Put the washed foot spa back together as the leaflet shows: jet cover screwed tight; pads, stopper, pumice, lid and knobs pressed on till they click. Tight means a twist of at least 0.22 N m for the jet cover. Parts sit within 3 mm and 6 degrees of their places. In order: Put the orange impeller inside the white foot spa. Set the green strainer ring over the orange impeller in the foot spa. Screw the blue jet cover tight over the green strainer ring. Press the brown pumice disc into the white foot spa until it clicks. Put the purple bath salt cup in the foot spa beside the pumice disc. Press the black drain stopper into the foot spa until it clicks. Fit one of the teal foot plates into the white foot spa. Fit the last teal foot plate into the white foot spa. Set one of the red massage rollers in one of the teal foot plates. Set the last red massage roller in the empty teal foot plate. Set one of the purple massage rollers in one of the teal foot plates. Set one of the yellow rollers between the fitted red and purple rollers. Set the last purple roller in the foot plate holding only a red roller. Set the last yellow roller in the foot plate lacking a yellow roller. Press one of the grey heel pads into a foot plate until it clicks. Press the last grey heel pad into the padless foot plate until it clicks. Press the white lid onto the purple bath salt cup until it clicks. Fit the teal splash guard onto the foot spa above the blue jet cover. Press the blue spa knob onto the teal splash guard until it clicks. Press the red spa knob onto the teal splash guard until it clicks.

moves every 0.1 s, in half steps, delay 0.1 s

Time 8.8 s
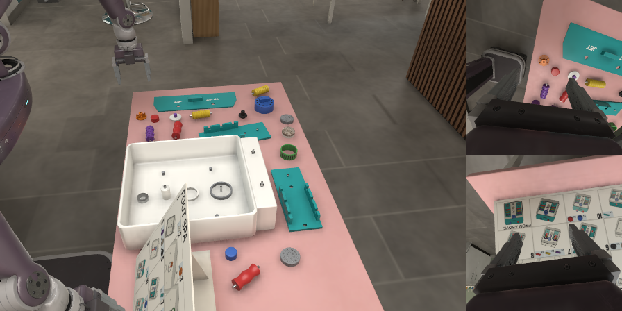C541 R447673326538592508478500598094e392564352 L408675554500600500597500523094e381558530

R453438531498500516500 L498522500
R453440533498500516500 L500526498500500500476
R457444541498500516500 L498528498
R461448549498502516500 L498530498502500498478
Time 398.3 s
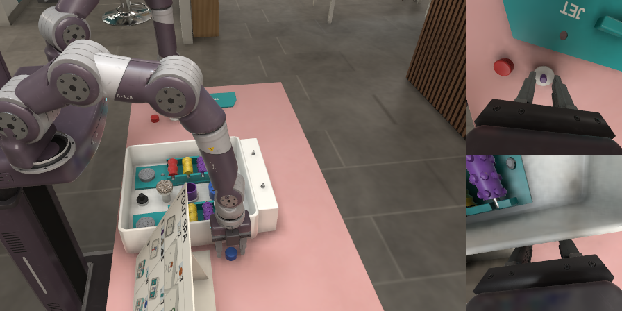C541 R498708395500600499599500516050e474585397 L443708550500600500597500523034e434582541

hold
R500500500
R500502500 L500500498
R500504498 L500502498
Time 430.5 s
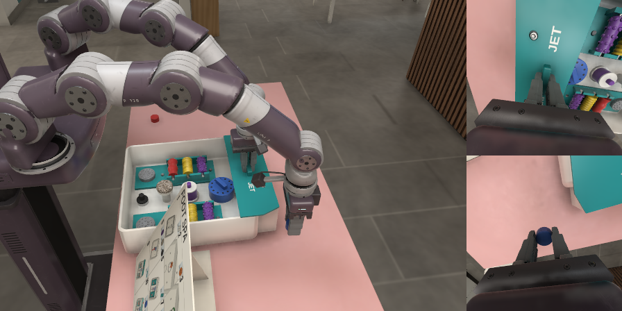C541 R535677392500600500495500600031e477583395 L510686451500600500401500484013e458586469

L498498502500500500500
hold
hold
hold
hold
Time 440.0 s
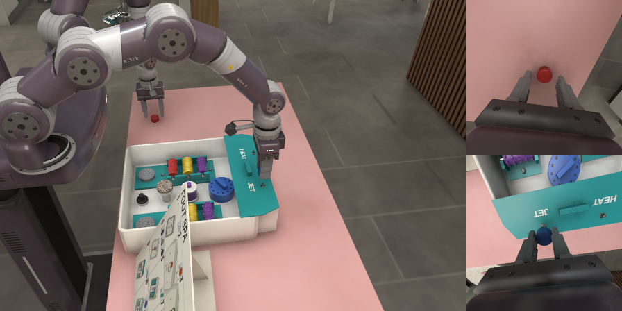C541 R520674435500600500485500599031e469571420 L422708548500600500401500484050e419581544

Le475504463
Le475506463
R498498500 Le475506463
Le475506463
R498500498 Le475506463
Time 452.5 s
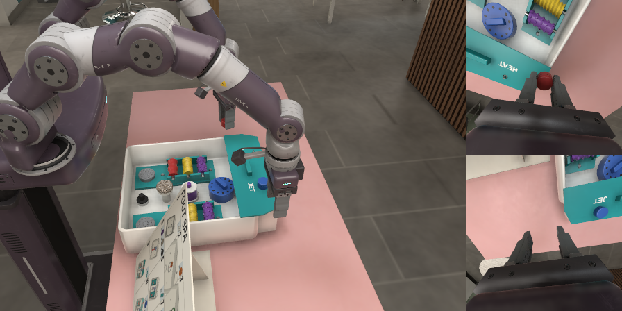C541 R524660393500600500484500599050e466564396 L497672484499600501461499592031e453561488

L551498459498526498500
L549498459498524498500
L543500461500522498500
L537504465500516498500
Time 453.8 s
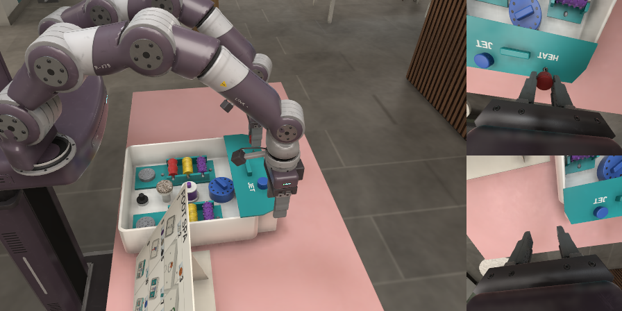C541 R524660393500600500484500599050e466564396 L515674468500600500484500599031e460575479

hold
R496498504 L496498504
R496498506
Re510484502 L496498504
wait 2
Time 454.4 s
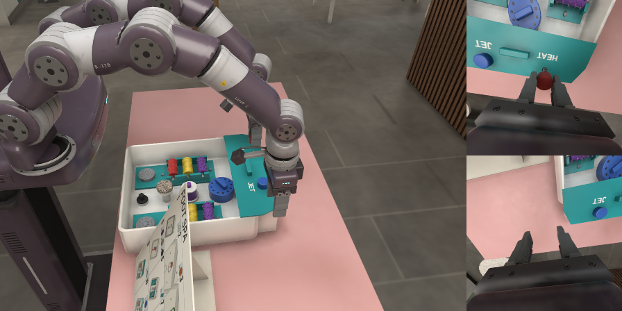C541 R524660394500600500484500599050e466564397 L515674469500600500484500599031e460575479

L498500500
L498502500
L498504502
L498508504
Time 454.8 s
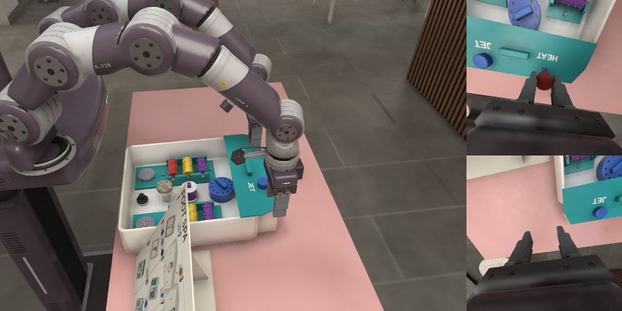C541 R524660394500600500484500599050e466564397 L515675469500600500484500599031e460576479

L498514504
L496516504
L498514502
L498514502
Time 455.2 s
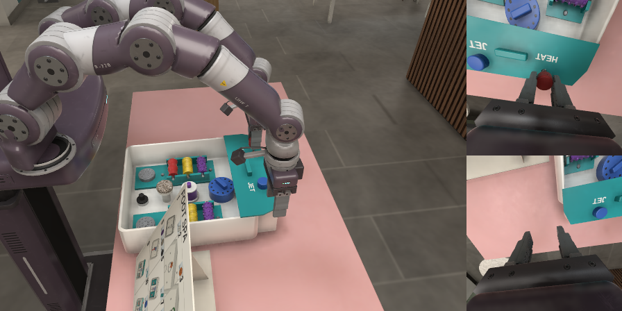C541 R524660394500600500484500599050e466564397 L515678469500600500484500599031e461578479

L496512502
L496510502
L498506502
L498502500
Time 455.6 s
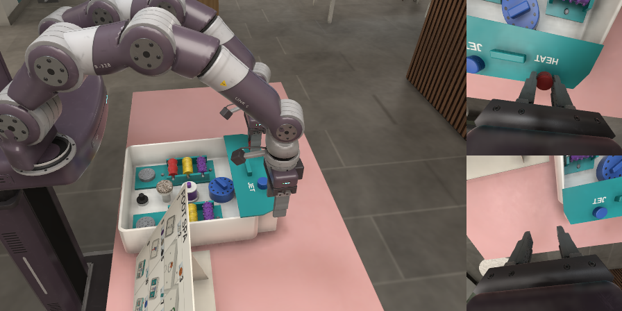C541 R524660394500600500484500599050e466564397 L514681469500600500484500599031e461580479

L498500500
hold
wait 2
L498500502
hold
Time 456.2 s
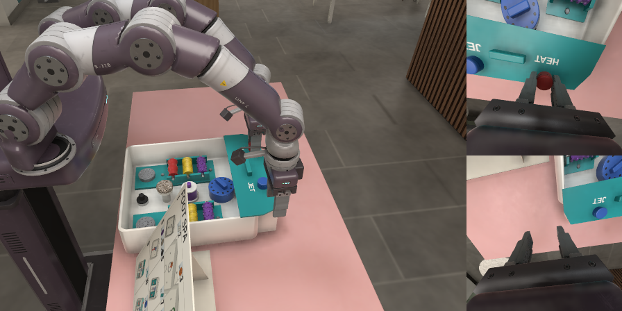C541 R524660394500600500484500599050e466564397 L515682469500600500484500599031e461580479

L498502500
hold
L496502500
L496502502
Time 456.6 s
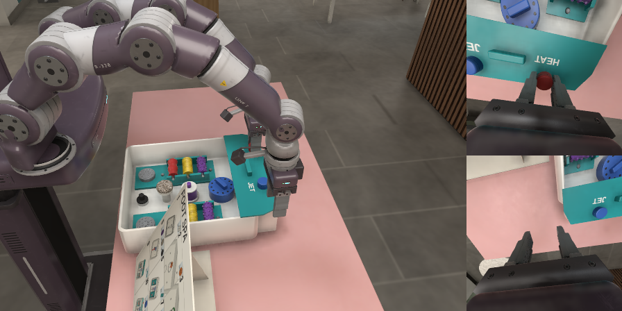C541 R524660394500600500484500599050e466564397 L515682469500600500484500599031e462581479

L498502502
L498502502
L498504502
L498504502
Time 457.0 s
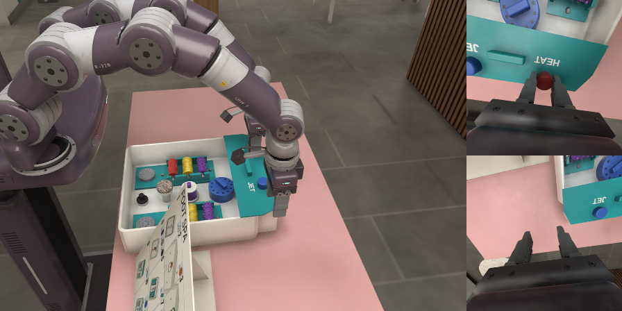C541 R524660394500600500484500599050e466564397 L515683469500600500484500599031e462582479

L498502502
L498500502
L498502502
L496502502
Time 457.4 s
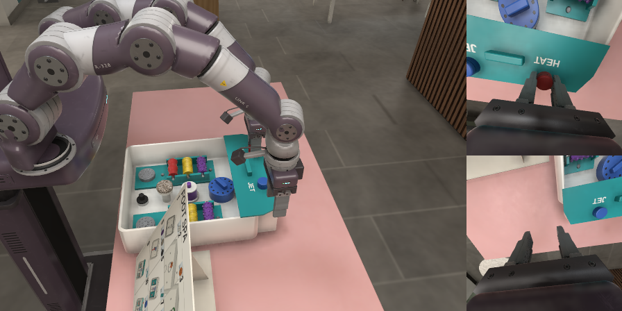C541 R524660394500600500484500599050e466564397 L515684469500600500484500599031e462583479

L496502500
L498502500
L498502502
L496502502
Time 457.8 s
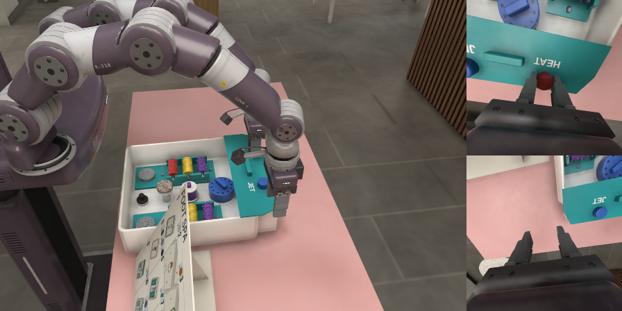C541 R524660394500600500484500599050e466564397 L515685469500600500484500599031e462583479

L496502502
L496504500
L498506502
hold
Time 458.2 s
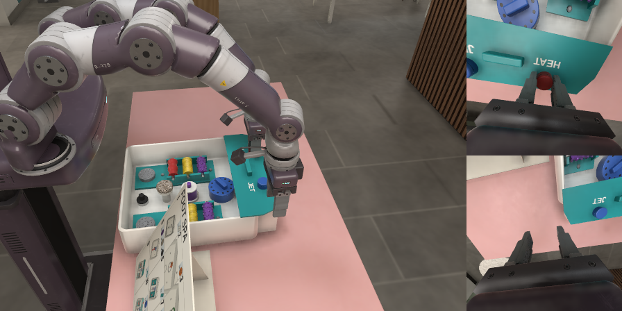C541 R524660394500600500484500599050e466564397 L515686469500600500484500599031e462583479

L498506502
hold
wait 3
L496504502
L496502502
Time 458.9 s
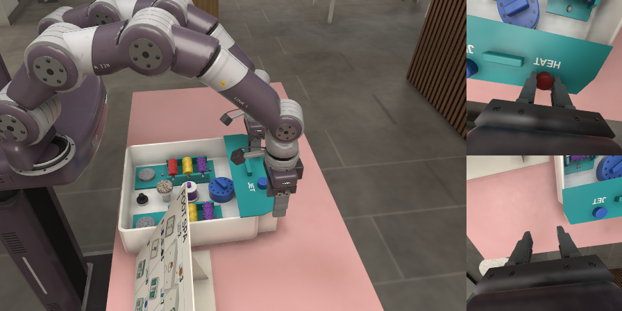C541 R524660394500600500484500599050e466565397 L515686469500600500484500599031e462583479

L496500502
L496498502
hold
hold
hold
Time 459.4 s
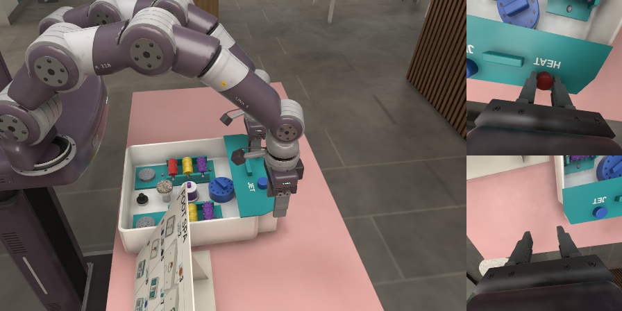C541 R524660394500600500484500599050e466564397 L515686469500600500484500599031e462583479

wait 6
L496498502500500500519
hold
hold
hold
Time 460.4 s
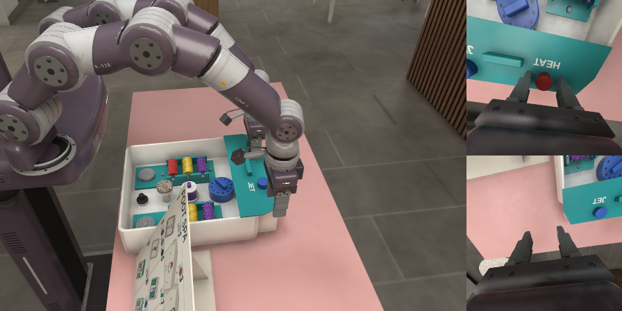C541 R524660394500600500484500599050e466564397 L514686469500600500484500599050e462583479

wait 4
L498498502
hold
hold
L498492502
L498486500
L498476500
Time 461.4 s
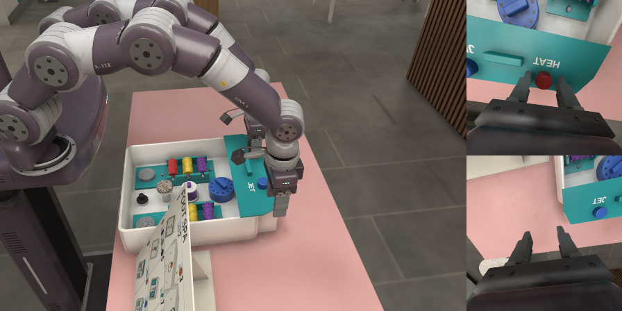C541 R524660394500600500484500599050e466564397 L515684469500600500484500599050e462582479

L498466502
L494460504500502500500
L488454504500504500500
L474450509500506500500
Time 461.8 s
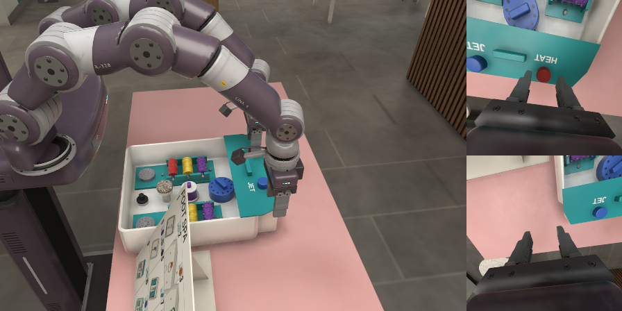C541 R524660394500600500484500599050e466564397 L514677469500600500485500599050e461577479

L460446517500510500500
L447448525500516500500
L437454527500520502500
L433464529500522502500
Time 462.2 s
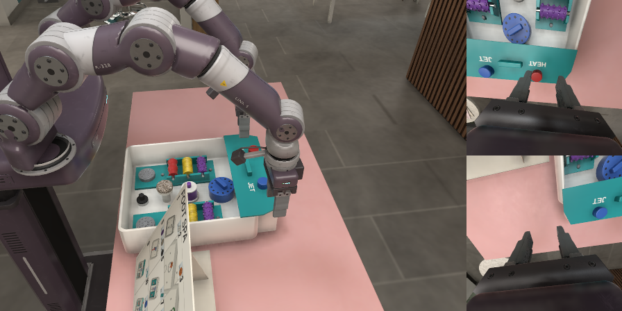C541 R524660394500600500484499599050e466564397 L503665474501600500497500600050e452560482

L431476530500524502500
L431484532502526502500
L429490532502528502500
L427494532500528502500
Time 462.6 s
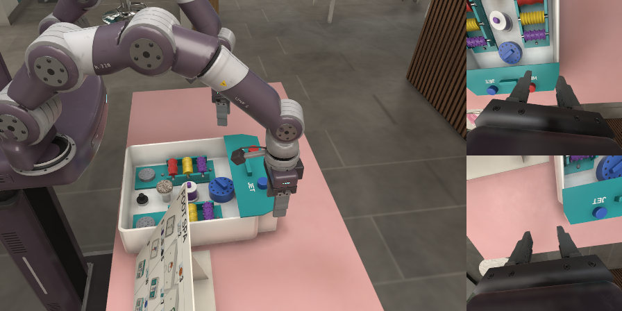C541 R524660394500600500484499599050e466564397 L488661481501600500516500599050e444549486

L427496532500528502500
L429494532500528500500
L431494530500528500500
L433494531502528502500
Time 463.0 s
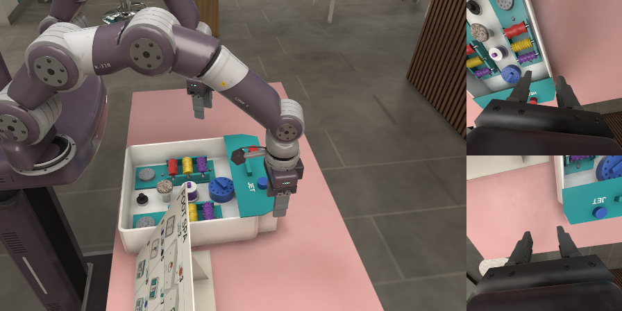C541 R524660394500600500484499599050e466565397 L475660487501600500535500594050e439544489

L435494531502528502500
L433494531500528502500
L433492531500528502500
L439492529502524500500
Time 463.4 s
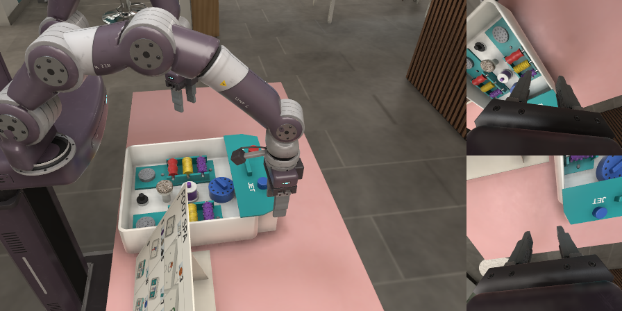C541 R524660394500600500484500599050e466565397 L459659494501600500557500582050e430538494

L449494523502520500500
L462498515500516502500
L476500507500510502500
L488498504
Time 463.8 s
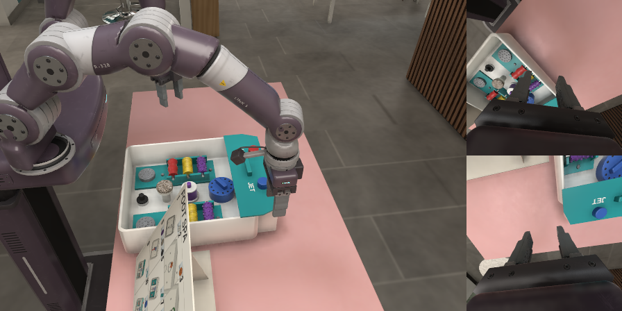C541 R524660394500600500484500599050e466565397 L451658497501600500566500575050e426536496

L496498502
hold
hold
hold
L500500494500496500500
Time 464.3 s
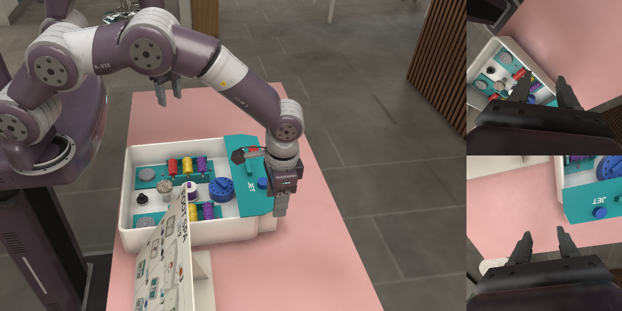C541 R524660394500600500484500599050e466565397 L450658498500600500566500575050e425536496

L504504486500492500500
L509508470500488500500
L515510456500482500500
L519512444500478500500
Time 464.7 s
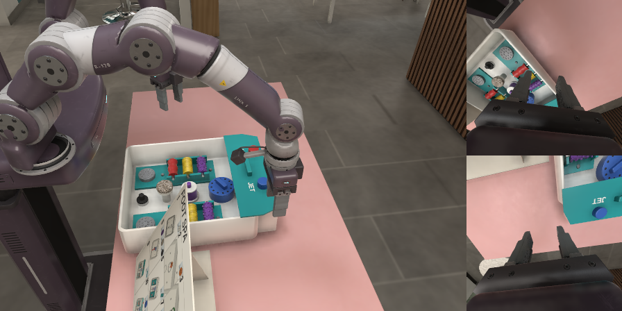C541 R524660394500600500484500599050e466565397 L452660491500600500559500581050e428537492

L523514439500474498497
L525514437498472498500
L523512435498472500497
L523514435498472500497
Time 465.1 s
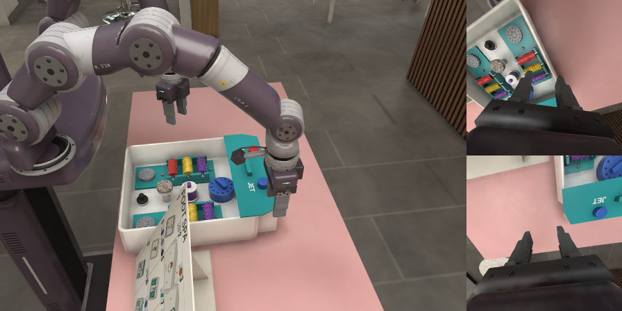C541 R524660394500600500484500599050e466565397 L458664477500600501541499591046e433542482

L523516437498474500497
L523516437498472500497
L523516437498472500497
L525516437498472500497
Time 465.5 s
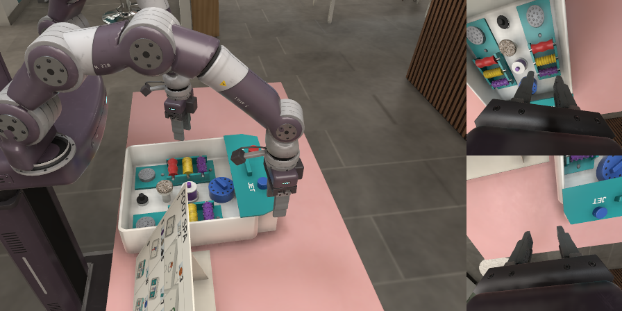C541 R524660394500600500484500599050e466565397 L463667465499600501523499597040e436545476

L527518437498472498497
L527520439498472498497
L527520441498474500497
L529526441498476500497
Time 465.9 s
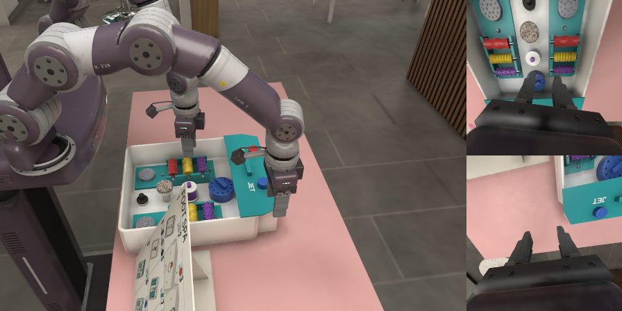C541 R524660394500600500484500599050e466564397 L470672449499600501500499600034e440554465

L529534443498480498497
L527544451498484498497
L527550461498486500497
L521548472498490500497
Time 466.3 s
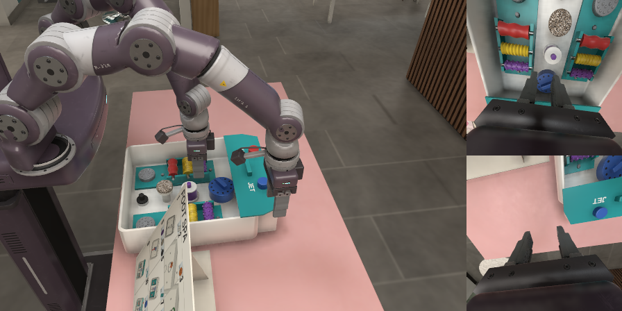C541 R524660394500600500484500599050e466564397 L477682438499600501486499599028e445566457

L512544484498494498497
L506538492498498498497
L500534498500500498497
L498530502500500498497
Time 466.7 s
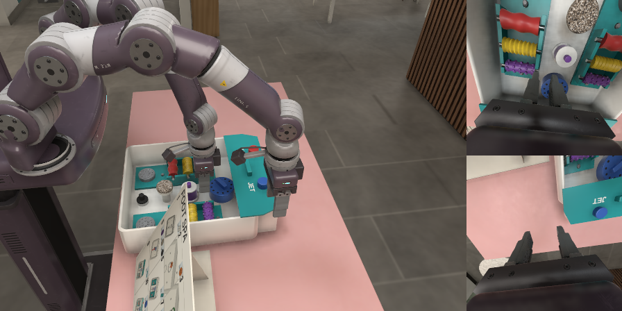C541 R524660394500600500484500599050e466564397 L479691435499600501484499599022e448575454

L498524502498500500497
L498516502498500500497
L498508502500500498497
L498502502500500498497
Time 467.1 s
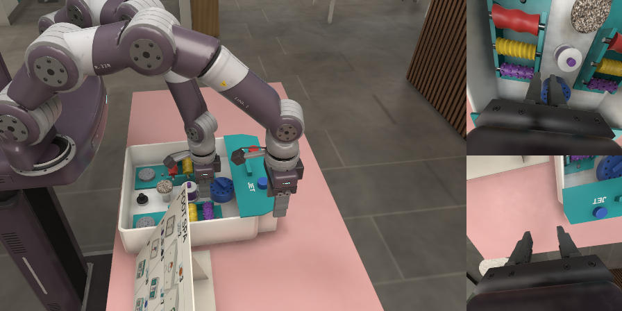C541 R524660394500600500484500599050e466564397 L479695435499600501484499599016e449578454

L498500502500500500497
L498498502500500500497
L498498502500500500497
L498498502500500500497
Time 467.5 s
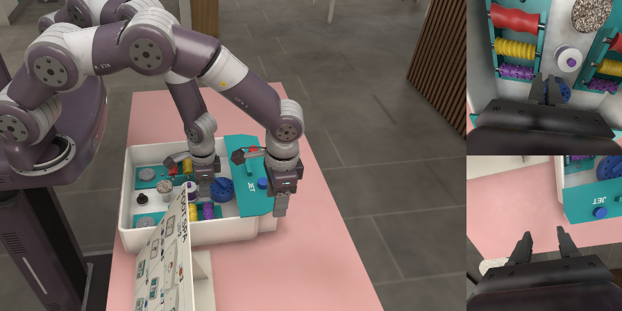C541 R524660394500600500484500599050e466564397 L479695435499600501484499599009e449578454

hold
L498498500498500500494
L500500502
L502502504500500498500
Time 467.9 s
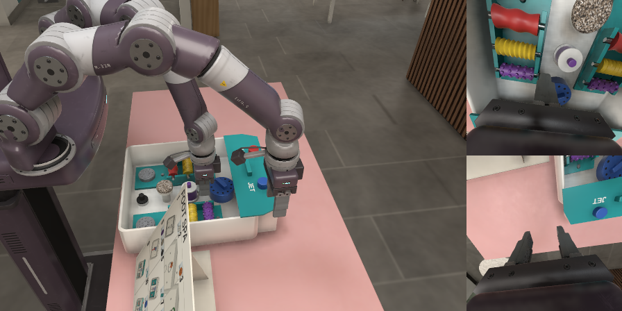C541 R524660394500600500484500599050e466564397 L479696435499600500484500599000e449578454

L502502502
L500502502
L500502502
L502504502
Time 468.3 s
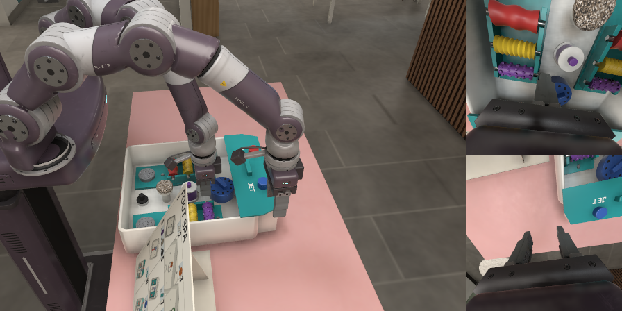C541 R524660394500600500484500599050e466564397 L480697436500600500484499599000e449579454

L502502504498500498500
L500502504
L498506502
L498510500
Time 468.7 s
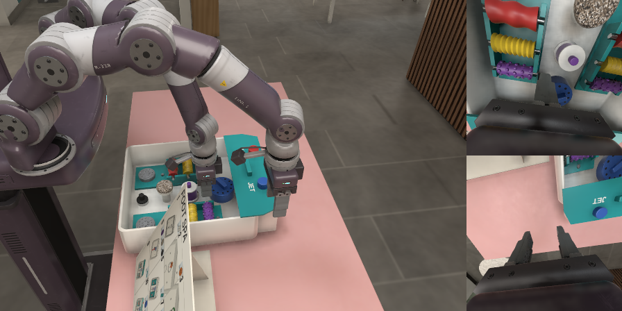C541 R524660394500600500484500599050e466564397 L480698436501600500484500599000e450580455

L500510500
L500508500
L498508502
L498508502
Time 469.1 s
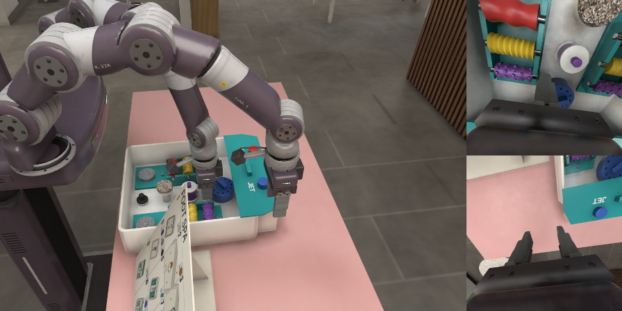C541 R524660394500600500484500599050e466564397 L481700436501600500484500599000e450582454

L498508502
L498508502
L496510502
L496508502
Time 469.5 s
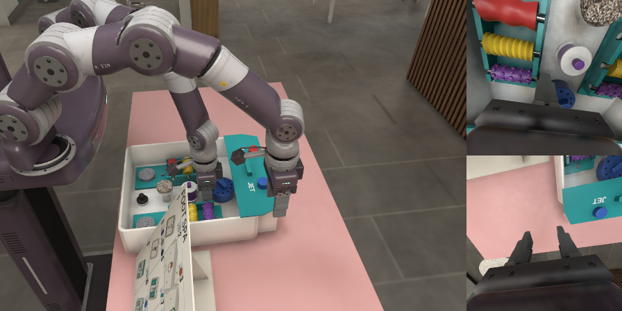C541 R524660394500600500484500599050e466564397 L481703436501600500484500599000e451585454

L498504502
hold
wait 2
L498498500
L498498498
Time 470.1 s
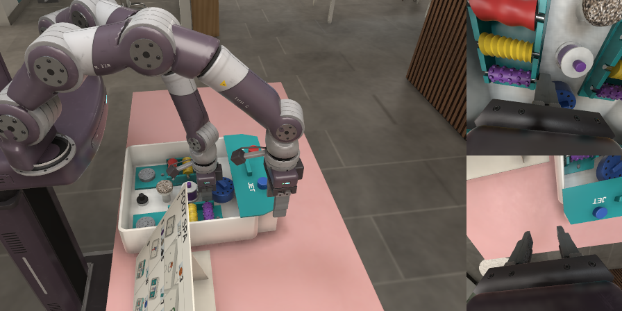C541 R524660394500600500484500599050e466564397 L481704436501600500484500599000e451585454

L498498496
L500498498
L500498498
L498498498
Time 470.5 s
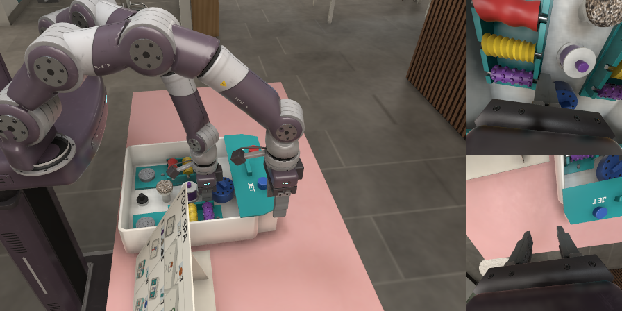C541 R524660394500600500484500599050e466564397 L481703435501600500484500599000e451585453

hold
L498498500
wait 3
L498496502
L498492502
